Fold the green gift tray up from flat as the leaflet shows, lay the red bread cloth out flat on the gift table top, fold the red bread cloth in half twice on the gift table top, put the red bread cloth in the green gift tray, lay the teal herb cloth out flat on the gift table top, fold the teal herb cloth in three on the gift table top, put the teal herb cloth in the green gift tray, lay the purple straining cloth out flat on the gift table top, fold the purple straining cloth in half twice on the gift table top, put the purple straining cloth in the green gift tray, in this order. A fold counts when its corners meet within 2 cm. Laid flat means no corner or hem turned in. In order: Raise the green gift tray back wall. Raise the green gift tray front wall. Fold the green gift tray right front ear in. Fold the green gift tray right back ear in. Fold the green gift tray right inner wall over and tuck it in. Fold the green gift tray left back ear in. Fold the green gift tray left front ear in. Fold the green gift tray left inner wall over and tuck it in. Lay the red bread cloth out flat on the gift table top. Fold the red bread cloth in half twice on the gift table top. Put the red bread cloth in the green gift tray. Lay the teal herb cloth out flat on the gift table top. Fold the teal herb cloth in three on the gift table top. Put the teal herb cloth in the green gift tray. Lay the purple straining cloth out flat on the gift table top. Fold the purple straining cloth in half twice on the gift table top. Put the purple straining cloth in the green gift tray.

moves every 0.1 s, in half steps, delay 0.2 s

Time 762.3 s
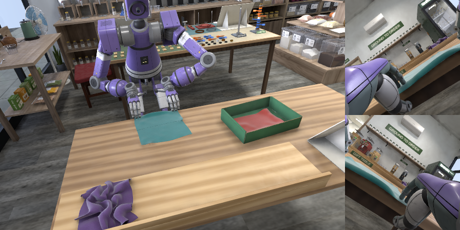C535 R440665493515572432516431430040t515519624i521575626m503574625r487575622e363648580 L489665504515572432484569570040t515481624i521426625m503426625r487425621e547618561

Rm501499500
R500502500 L499502498
R499498498
R500490496
R502486492
R505490488m500501500 Lm500501500
R504498486
R502506492
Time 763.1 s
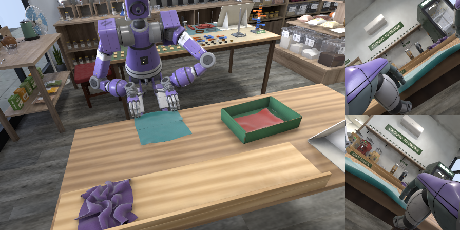C535 R440664493515572432516430430040t515519624i521574626m504573625r487575622e363648579 L489666504515572432484570570040t515481624i521426625m504426625r487425621e547618561

R501508497 Li500500501m499501501
R500510500
R499510503
R500506507
R497502511
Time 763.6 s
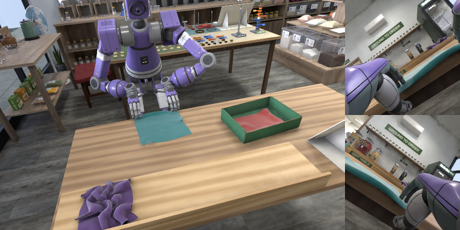C535 R441665491515572432516430430040t515519624i521574626m504574625r487575622e364648579 L489666504515572432484570570041t515481624i521425626m504425626r487425621e547618561

R497502511
R497500506497500499500 L502500496497500499500
R501496497492500498500 L504498491493500500500i500501499m501502499e500506507
R502494487489500497500m500499500 L505494488489500497500m501501499e499510510
R503492485486500496500 L505490485486500496500e499510510
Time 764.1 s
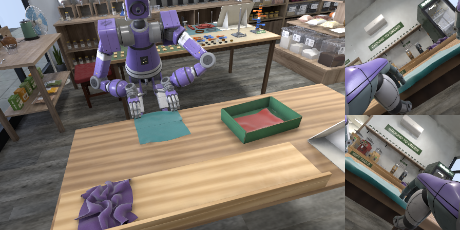C535 R441666493515571431516430431041t515519624i521575626m504575625r487575622e363648581 L489665504515571431484570569040t515481624i521425626m503426626r487425621e546618561

R502492487489500497500t500504500i500496500m500496500r500496500 L505492488487500498500t500496500i500503500m500502500r500504500e499508510
R501492495t500505500m500499500 L503492494i500502500m500501500r500507500
R499492498t500501500i500498500m500499500r500499500 L502494499t500499500i500500501r500501500
R498494501t500504500i500496500m500495500r500496500 L499494503t500496500i500504500m500504500r500504500
R498494501t500504500i500494500r500495500 L499492503t500496500r500505500
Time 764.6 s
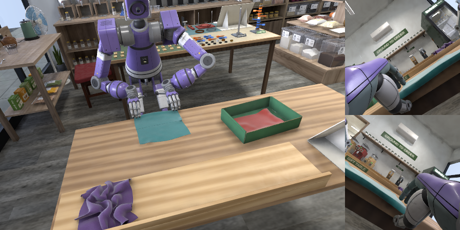C535 R441663490517564425514423437035t515522624i521571626m504572625r487572622e365648581 L490663501517564425486577562035t515478624i521428625m504428625r487428621e546620563

R498494501m500495500 L498492501i500506500m500504500r500505500
R500494500t500504500i500494500m500495500r500495500 L498494501t500496500i500505500m500504500r500505500
R501494502t500504500i500494500m500495500r500495500 L498496501t500496500i500505500m500504500r500505500
R501494502t500508500i500494500m500495500r500495500 L500496500t500492500i500505500m500508500r500505500
R501496502t500504500i500495500m500495500r500495500 L501496502t500496500i500505500m500504500r500505500
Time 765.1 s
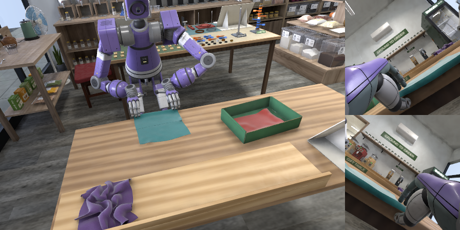C535 R441662490517564425514424437024t515526624i521565626m504566625r487566622e364648581 L490661501517564425486577563026t515474624i521434626m504433625r487434621e547620563

R500496500t500504500i500494500m500495500r500495500 L501496502t500496500i500505500m500504500r500505500
R500494500t500504500i500494500m500495500r500495500 L500496500t500495500i500506500m500505500r500505500
Ri500493500m500495500r500495500 L500496500i500506500r500505500
R498498501t500505500i500493499m500495500r500495500 Lt500493499i500508499m500505500r500505500
Rt500505500i500493498m500494500r500495500 Lt500497499i500509499m500506499r500505500
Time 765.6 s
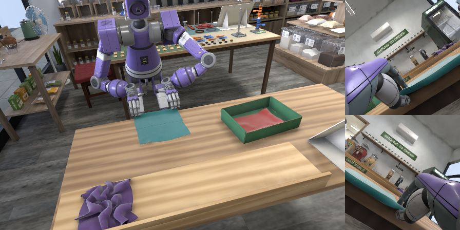C535 R441661490517565426514424437010t515533624i521557626m504559626r487559622e364648581 L490660502517564425486577563015t515469625i521439626m504439625r487442622e547619563

Rt500505500i500494498m500494500r500494500 Li500505499m500507499r500505500
Rt500507500m500494500r500494500 Lm500507499r500505500
Rt500506499i499498499m500497499r500495500 Lm500507499r500505500
Rt501511497i499493498m500496498 Lm500508499
Rt501518494i498489496m500494497 Lt500493499i499504499m500506499
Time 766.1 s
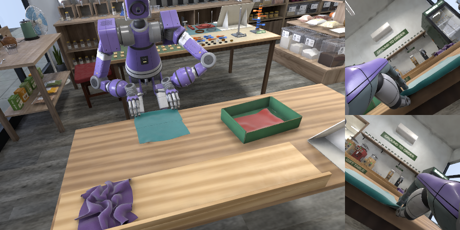C535 R441660490517564425514424437000t515536625i522551626m504551626r487551622e364648581 L490660502517564425486577562013t514472626i522444627m504444626r487449622e547619564

R502496496503500501500t502522491i498486494m500493496 L501496497504498500500t501488497i499507498m500503498
R504488491508500502500 L502488492510500501500t501483495i499510497m500503497
R504484486513500502500m501494497 L504480486513500502500t502480493i499512495m501505496
R503482485514500504500t503521492i501485494 L505480485514500504500i499511496
R503478482514500504500 L507478484514500504500
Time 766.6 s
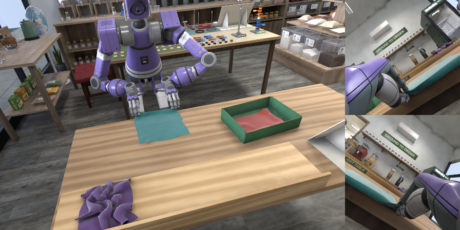C535 R441659490517566427515425435000t514538625i519552626m503549625r487547622e364648579 L490659501517567427485574565000t516464624i521448626m504450625r487453622e548618563

R507470480514500504500 L507472480514500504500m500504498e515468489
R508468477516500504500i495488495 L508468477515500503500e514464488
R508468477516500504500i494488495m501494497 L509468479516500504500e513466490
R506476483513500502500 L505476485511500503500
R502488492 L503488494505500501500
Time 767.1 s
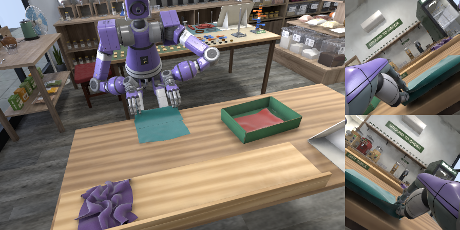C535 R443653485514576437517435426000t515539625i525550626m504549625r487547622e366648569 L492653496514576437483565574000t516462624i521448626m504451625r487454622e552611561

hold
hold
hold
hold
R503492489506500503500 L503492489507500500500
R506482478512500505500 L506484478513500502500
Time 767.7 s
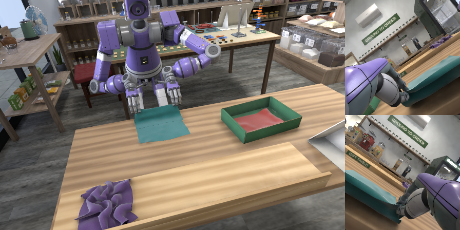C535 R443650483514580441517440422000t515540625i522552626m504549625r487547622e368649564 L492649495513580441482560578000t516462624i521448626m504451625r487454622e553608561

R506478474515500503500 L509480472515500503500
R507480475515500503500 L509478472516500504500
R507480475516500504500 L507478473514500504500
R507480475516500504500 L507480473514500504500
R509484472515500503500e522484450 L510484469515500503500e501468486
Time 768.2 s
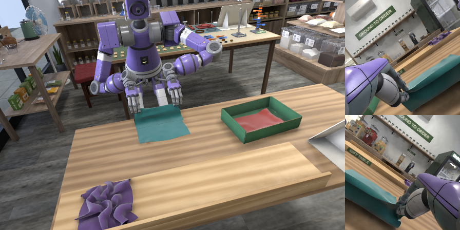C535 R444646479512585448518447417000t515540625i522552626m504549626r487547622e372648555 L493647490512585449481553583000t516462624i521448626m504451625r487454622e554602559

R508490470515500503500 L510490469518500503500
R507492468516500504500 L509492467518500503500
R509492467516500504500 L509492467516500504500
R510492465516500504500 L511490466516500504500
R508492466516500504500 L511492466515500503500m500504498
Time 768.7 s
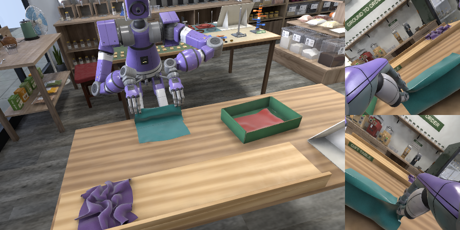C535 R447643471509592463520462410000t515540625i522552626m504549626r487547622e379644542 L496643482508593463479538590000t516462624i521448626m504451625r487454622e554595556

R507498468515500503500 L509498467514500504500
R508506470514500504500 L508506470514500504500
R506510471514500504500 L509510472514500504500e488488484
R508510470514500504500 L510510469514500504500
R507510468513500502500 L509510467513500502500
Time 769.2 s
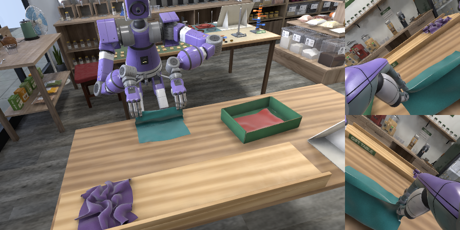C535 R449642464506597476521475405000t515540625i522552626m504549626r487547622e387640532 L498642474505597476478525594000t516462624i521448626m504451625r487454622e552592552

R506512471513500502500 L508512470513500502500
R505514472513500502500 L507514473514500504500
R506518474514500504500 L508518474514500504500
R507520475514500504500 L508520474513500502500
R507520475514500504500 L507520475513500502500
